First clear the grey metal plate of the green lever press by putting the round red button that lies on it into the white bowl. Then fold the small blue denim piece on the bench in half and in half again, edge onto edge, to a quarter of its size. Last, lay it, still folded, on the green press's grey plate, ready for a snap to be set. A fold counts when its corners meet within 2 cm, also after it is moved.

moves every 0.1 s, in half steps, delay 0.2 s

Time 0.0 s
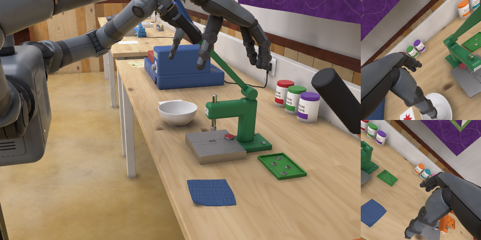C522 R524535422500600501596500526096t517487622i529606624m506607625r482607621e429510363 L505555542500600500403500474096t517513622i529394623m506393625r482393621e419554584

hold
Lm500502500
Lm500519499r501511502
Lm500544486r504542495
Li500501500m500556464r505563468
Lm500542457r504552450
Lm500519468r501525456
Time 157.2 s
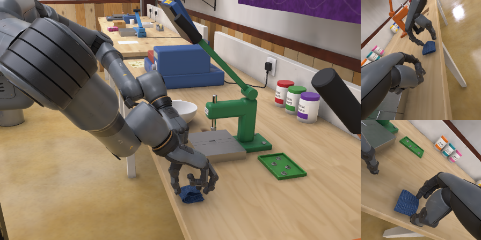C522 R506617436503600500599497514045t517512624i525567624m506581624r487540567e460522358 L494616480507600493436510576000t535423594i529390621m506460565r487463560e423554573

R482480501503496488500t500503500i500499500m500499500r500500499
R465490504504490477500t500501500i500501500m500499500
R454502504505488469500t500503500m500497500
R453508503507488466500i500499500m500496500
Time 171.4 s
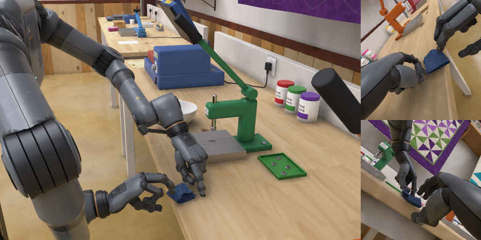C522 R489624434582553522551415514043t517517623i526577625m506577624r487540566e451556361 L507626456507599492436510576000t535423594i530390620m506460565r487463560e436564549

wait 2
L499496502505500504500
L498492504508500506500
L497492503512500508500
L495492502511500509500
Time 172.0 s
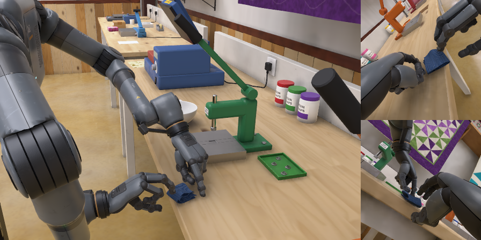C522 R489624434582553522551415514043t517517623i526577625m506577624r487540566e451556361 L507626456506600494436508576000t535423594i530390620m506460565r487463560e437564549

L489492500507500508500
L486494496
L485498493502500501500
L485500493502500501500
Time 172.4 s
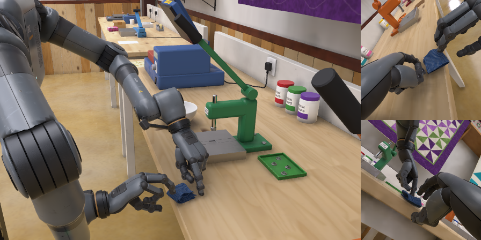C522 R489624434582553522551415514043t517517623i526577625m506577624r487540566e451556361 L505624457500600501436499576000t535423594i530390620m506460565r487463560e440560548

L487500494
L489500495
hold
hold
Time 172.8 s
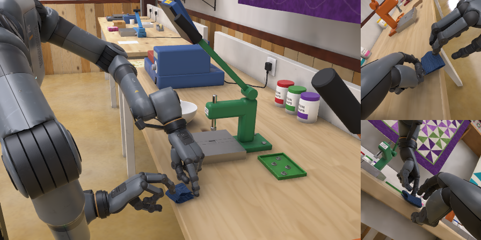C522 R489624434582553522551415514043t517517623i526577625m506577624r487540566e451556361 L502624456499600502435498576000t535423594i530390621m506460565r487463560e439561548

hold
hold
R500500500500488500500 L498498499
R499498497500476500500 L495498496
R500498496500472500500 L494500495
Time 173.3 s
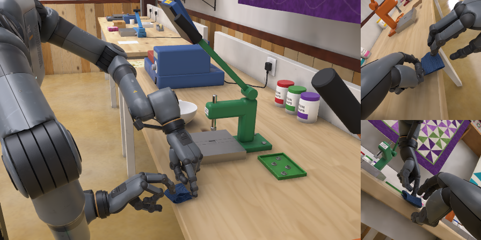C522 R489624434582553522551415514043t517517623i526577625m506577624r487540566e451556361 L502624455499600502435498576000t535423594i530390621m506460565r487463560e439561548

R499498497500474500500 L494500495
R501498498499484502500 L496500498
hold
R499500502500498500500
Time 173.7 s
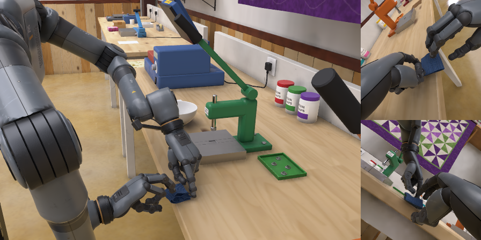C522 R489624434577553536548415523043t517517623i526577625m506577624r487540566e452550359 L501624455499600502436498576000t535423594i530390621m506460565r487463560e439562548

hold
hold
R504498500t500502500i500497500m500497500
R509498500t500505500i500495500m500495500
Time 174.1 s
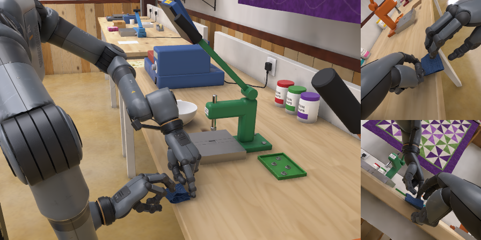C522 R489623434575553539547415524043t517517623i526577625m506577624r487540566e453549358 L501624455499600502436498576000t535423594i530390621m506460565r487463560e439562548

hold
R504500502t500504500i500495500m500495500
R504502502t500503500i500495500m500495500
R504502502t500503500i500495500m500495500
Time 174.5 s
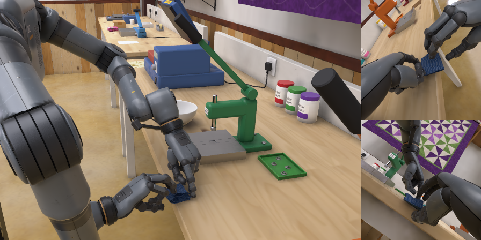C522 R490623434575553539547415524036t517520623i526573625m506573624r487540566e453549358 L501624455499600502436498576000t535423594i530390621m506460565r487463560e439562548

R504500502t500503500i500495500m500495500
R503500503t500504500i500495500m500495500
R503500503t500504500i500495500m500495500
R504498502t500504500i500495500m500495500
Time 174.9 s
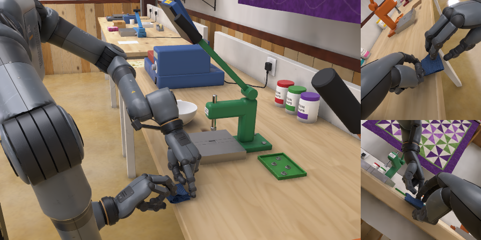C522 R491624435575553539547415524027t517524623i525567625m506567625r487540566e453549359 L501624455499600502436498576000t535423594i530390621m506460565r487463560e439562548

R504496502t500504500i500495500m500495500
R502496501t500504500i499495500m500495500
R502496501t500504500i499495500m500495500
R502496501t500504500i499494500m500495500
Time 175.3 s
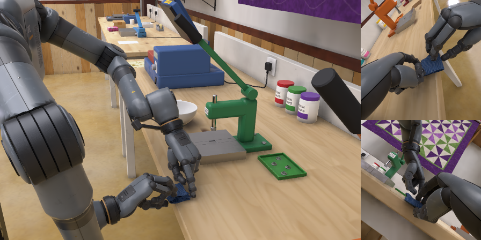C522 R492623435575553539547415524016t517528623i525561625m506561625r487540566e453549359 L501624455499600502436498576000t535423594i530390621m506460565r487463560e439562548

Rt500504500i499494500m500495500
Rt500505500i499494500m500495500
Rt500505500i499494499m500494500
Rt500505500i500494499m500494500
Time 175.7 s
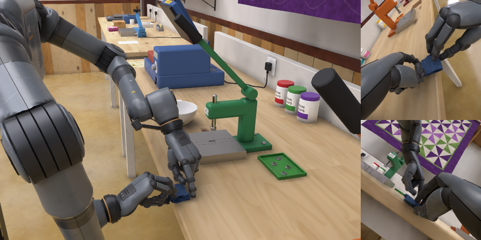C522 R492623435575553538547415524006t517533624i524555625m506555625r487540566e453549359 L501624455499600502436498576000t535423594i530390621m506460565r487463560e439562548

Rt500505500
Rt500507500
Rt500506498i500497499m500496498
Rt501511497i500496499m500494497r500500499
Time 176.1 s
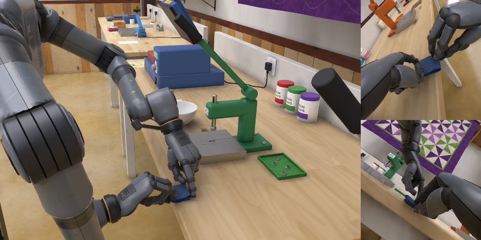C522 R492623435575553539547415524000t517535624i524550625m506550626r487540566e453549359 L501624455499600502436498576000t535423594i530390621m506460565r487463560e439562548

Rt502515495i499494498m500492496r500500497
Rt502516495i499493497m500492496
Rr500500497
Rr500500497
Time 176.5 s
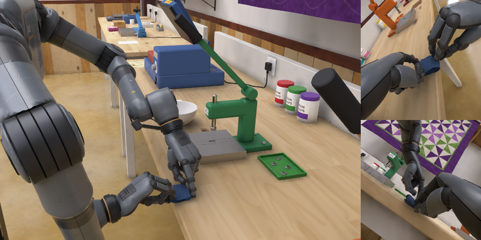C522 R492623435575553539547415524000t516536625i524549624m506550626r487540564e453549359 L501624455499600502436498576000t535423594i530390621m506460565r487463560e439562548

hold
Rr500500497
L502496501
Rr500501497 L507488503
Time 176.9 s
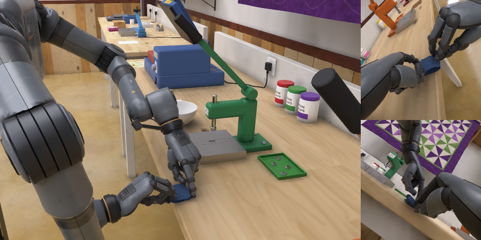C522 R492623435575553539547415524000t516535625i523547624m506549626r487540561e453549359 L501624455499600502436498576000t535423594i530390621m506460565r487463560e439562548

L508478510
Rr500501498 L504470520498500499500
R500494500r500501498 L500464529495500496500
R499484502 L497458536494500495500
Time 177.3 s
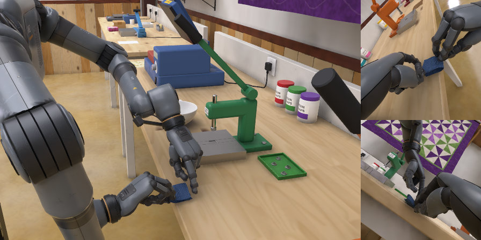C522 R492623435575553539547415524000t516535625i523547624m506549626r487541558e453549359 L502620456499600502436498576000t535423594i530390621m506460565r487463560e440560549

R499476502r500501499 L490464552
R499472502500502500500 L483476571496500498500
R500468504500504500500 L479486587e456472574
R503468508500506500500 L474490596498500499500e449466576
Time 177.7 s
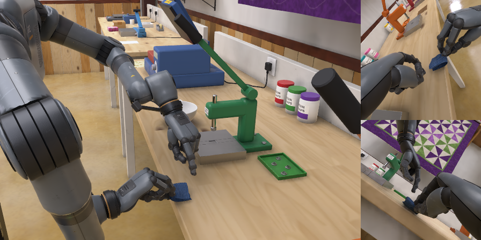C522 R492619435575553538547415524000t516535625i523547624m506549625r486542556e453547358 L500613465502600498436503576000t535423594i530390621m506460565r487463560e436557558

R505468509501508498500 L472490601498500499500e440462574
R505470509501510498500 L471488603e436458570
R504478506 L471488603498500499500e434452565
L472490601
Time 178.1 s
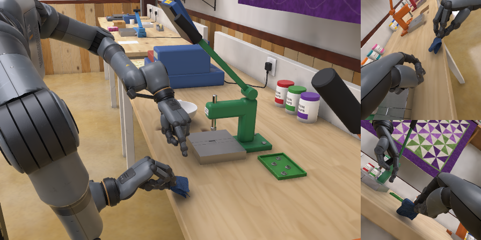C522 R493612437577553535548415522000t516535625i523547624m506548625r486543556e453543356 L494610486504600496436505576000t535423594i530390621m506460565r487463560e424551574

L472490601
L472490601500500500500
L472490601498500499500
L473492604
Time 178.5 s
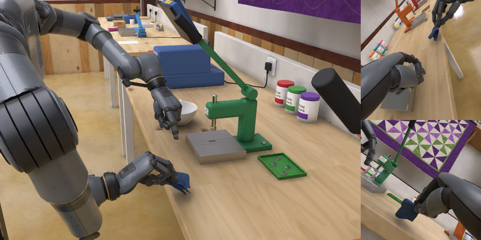C522 R493610437578553533549415521000t516535625i523547624m506548625r486543556e453543356 L488608508505600495436507576000t535423594i530390621m506460565r487463560e409540586

L474494602498500499500
L475496599
L480498589
L483498578500500500500
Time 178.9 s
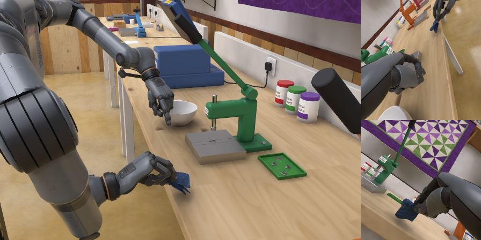C522 R493610437578553533548415521000t516535625i523547624m506548625r486543556e453543356 L481606529506600494436509576000t535423594i530390621m506460565r487463560e395526592

L487500564
L488502552
L494502532
hold
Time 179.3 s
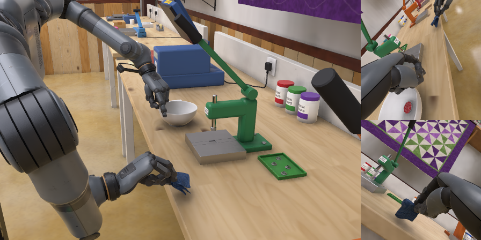C522 R493610437578553533549415521000t516535625i523547624m506548625r486543556e453543356 L478606545507600493436510576000t535423594i530390621m506460565r487463560e387520593

L499500502
L501500498498500499500
hold
L498500499
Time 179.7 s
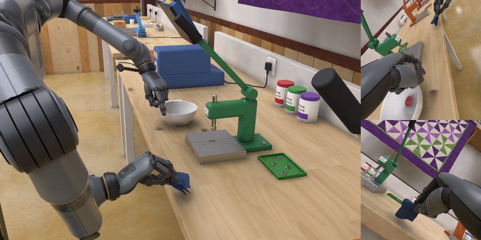C522 R493610437578553533549415521000t516535625i523547624m506548625r486543556e453543356 L477606548507600493436509576000t535423594i530390621m506460565r487463560e385519593

hold
R504496506
R512490518500502500500e515500511
R521486531e518504514
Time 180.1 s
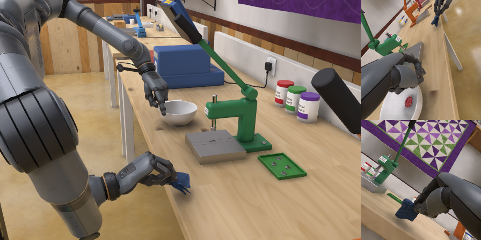C522 R493610437578553533549415521000t516535625i523547624m506548625r486543556e453543356 L477606548507599492436510576000t535423594i530390621m506460565r487463560e385519593

R528482539500502500500e516506514
R533480550500502500500e520512520
R537478560500504500500e527516528
R541482571500504500500e533524539
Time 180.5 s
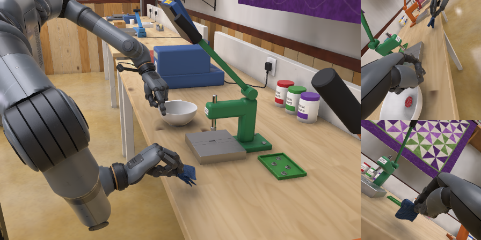C522 R498607444578553532549415520000t516535625i523547624m506548625r486543556e455544358 L477606548507599492436510576000t535423594i530390621m506460565r487463560e385519593

R543486576500504500500
R543488581500504500500
R542490582500504500500
R543492581500504500500
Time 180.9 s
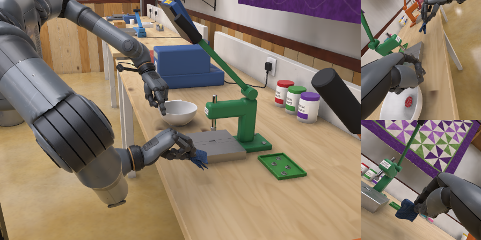C522 R507604460579553530549415519000t516535625i523547624m506548625r486543556e462549366 L477606548507599493436510576000t535423594i530390621m506460565r487463560e385519593

R545494580500504500500e530526564
R548498574e529520563
R547502565e523516556
R544506553e517512549
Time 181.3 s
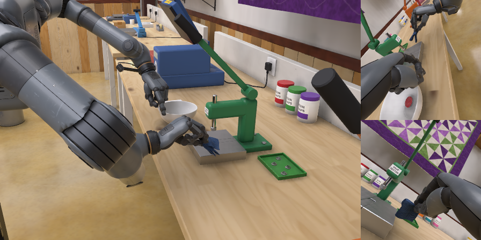C522 R516602477580553528550415517000t516535625i523547624m506548625r486543556e468556379 L477606547507599493436510576000t535423594i530390621m506460565r487463560e385519593

R538504543
R530504535
R523504528 L500500500
R514502517
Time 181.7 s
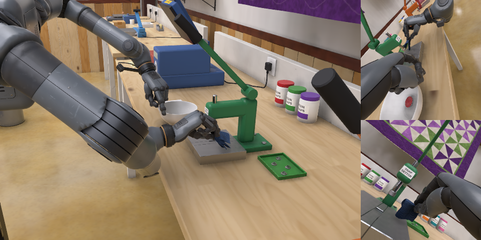C522 R525604489580553528550415517000t516535625i523547624m506548625r486543556e472559390 L477606548507599492436510576000t535423594i530390621m506460565r487463560e385519593

hold
hold
hold
hold
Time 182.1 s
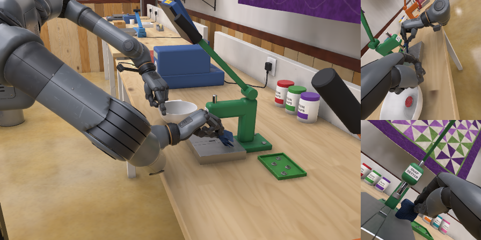C522 R528604492580553528550415517000t516535625i523547624m506548625r486543556e472560394 L477606548507599492436510576000t535423594i530390621m506460565r487463560e385519593

hold
R498506499499500502500
R496514500
R493520501498500504500
R490520502498500505500
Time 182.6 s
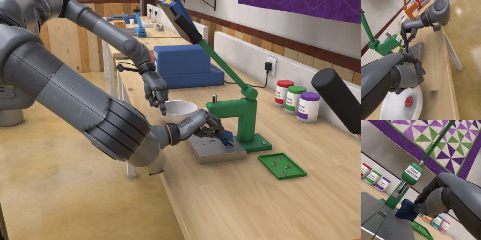C522 R527604492580553528551415517000t516535625i523547624m506548625r486543556e472560394 L477606548507599492436510576000t535423594i530390621m506460565r487463560e385519593

R486520502498500505500
R483518503498500505500
R481518507498500505500
R484516511498500505500e501506512
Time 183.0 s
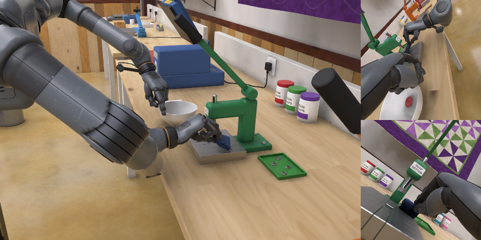C522 R525609492578556527553417519000t516535625i523547624m506548625r486543556e471562395 L477606548507599492436510576000t535423594i530390621m506460565r487463560e385519593

R485512513e502506516
R487510518501502503500
R488508521
R489504524499502502500
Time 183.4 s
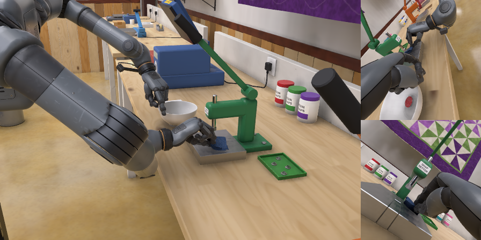C522 R522612494576559526556420520000t516535625i523547624m506548625r486543556e471564397 L477606548507599492436510576000t535423594i530390621m506460565r487463560e385519593

R491500525500504500500
R494500524500504500500
R495500520
R496500514500502500500
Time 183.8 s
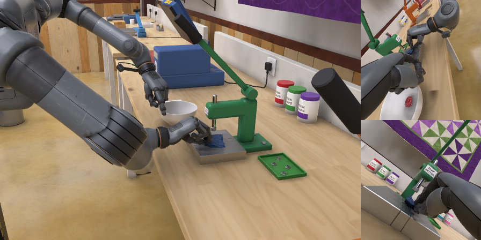C522 R519613499576560525557420518000t516535625i523547624m506548625r486543556e470567401 L477606548507599492436510576000t535423594i530390621m506460565r487463560e385519593

R499500506
hold
hold
R498502499501500498500i500495498
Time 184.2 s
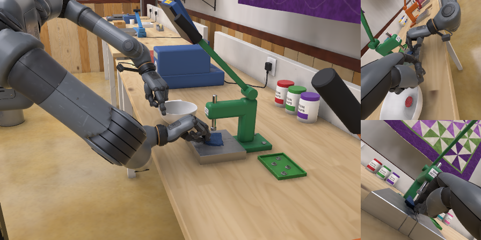C522 R519614502576560523558420518000t516535625i523547624m506548625r486543556e469568405 L477606548507599492436510576000t535423594i530390621m506460565r487463560e385519593

R497504497502500496500t501510497i500501500m500499498r500499502
R495500498501500494500t501500498i501511501m500510499r500499505
R495496498501500492500t501493499i501516501m500518500r500498509
R491494496503500493500t500490500i502517501m500516500r500499508
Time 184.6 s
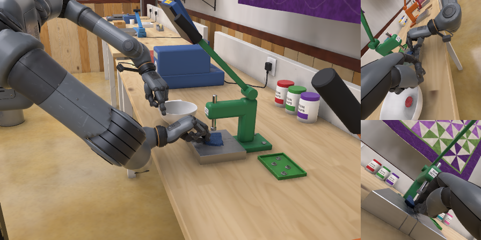C522 R518614502578559524556419517000t516536624i524548624m506550625r487542557e469569405 L477606548507599492436510576000t535423594i530390621m506460565r487463560e385519593

R489494495502500495500i501512500
R485494495t500496500m500503500e503496497
R483492494t500499500i500501499
R478492495498500504500
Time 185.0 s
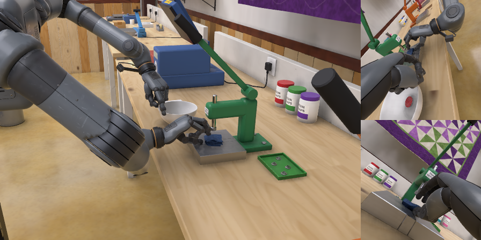C522 R516613501580554524552416516022t516528624i525566625m506566625r487541566e468569405 L477606548507599492436510576000t535423594i530390621m506460565r487463560e385519593

R473492492497500507500
R473490492497500512500
R477488492497500512500
R486492496
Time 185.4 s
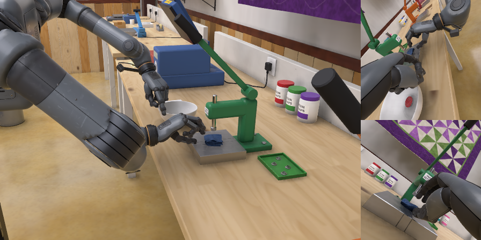C522 R511611499578558524555418517023t517527624i525566624m506567625r487541566e469569402 L477606548507599492436510576000t535423594i530390621m506460565r487463560e385519593

hold
hold
hold
hold
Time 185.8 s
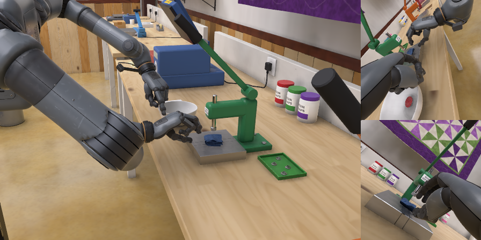C522 R509610499576561523558421518023t517527624i525566624m506567625r487541566e468568400 L477606548507599492436510576000t535423594i530390621m506460565r487463560e385519593

R495496482499498502500
R492492464498496504500
R490490445500494504500e501470444
R490490434499492506500e500462432
R497492424498492505500e495454423
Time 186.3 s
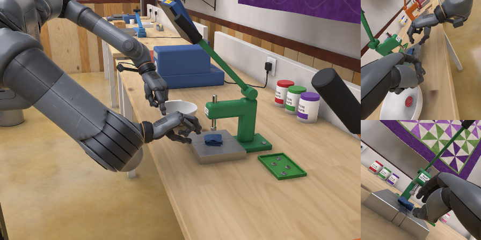C522 R508609495575562524559422520023t517527624i525566624m506567625r487541566e468567396 L477606548507599492436510576000t535423594i530390621m506460565r487463560e385519593

R504494418498490505500e490446419
R512496415498490505500e485440421
R514498414498488505500e481434426
R516498415498488505500e476432432
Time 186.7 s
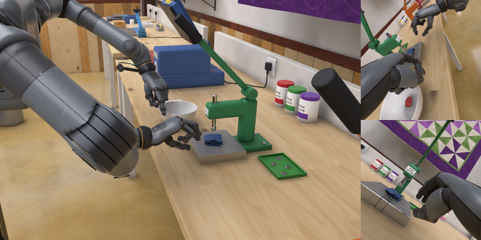C522 R507607480570566528561425524023t517527624i525566624m506567625r487541566e468557380 L477606548507599492436510576000t535423594i530390621m506460565r487463560e385519593

R515498417498488505500e472434439
R514500425498490505500e472442450
R512500433498492504500e472450459
R511500446498492504500e477462472
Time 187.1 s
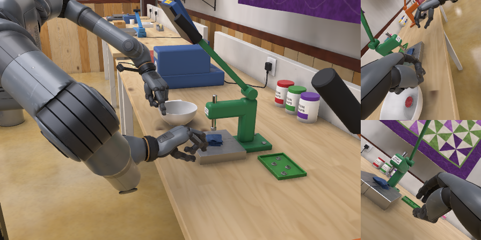C522 R511607462565569532561427531023t517527624i525566624m506567625r487541566e463543365 L477606548507599492436510576000t535423594i530390621m506460565r487463560e385519593

R508500458e483470479
R505500478499498502500
hold
R500500500
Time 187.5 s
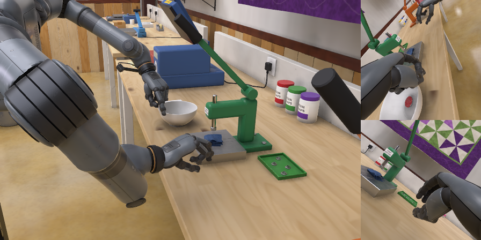C522 R513607450561571535561429535023t517527624i525566624m506567625r487541566e458534358 L477606548507599492436510576000t535423594i530390621m506460565r487463560e385519593

hold
hold
hold
hold
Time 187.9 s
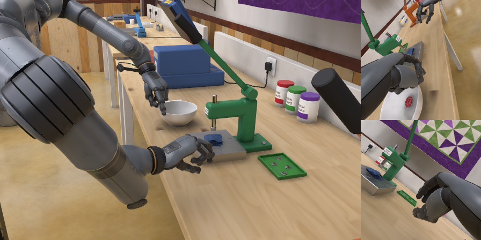C522 R513607449561571535562430535023t517527624i525566624m506567625r487541566e458533357 L477606548507599492436510576000t535423594i530390621m506460565r487463560e385519593

hold
hold
hold
hold
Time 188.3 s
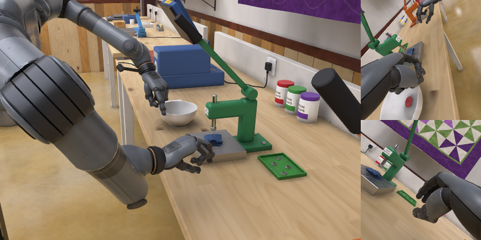C522 R513607449561571535562430535023t517527624i525566624m506567625r487541566e458533357 L477606548507599492436510576000t535423594i530390621m506460565r487463560e385519593

done
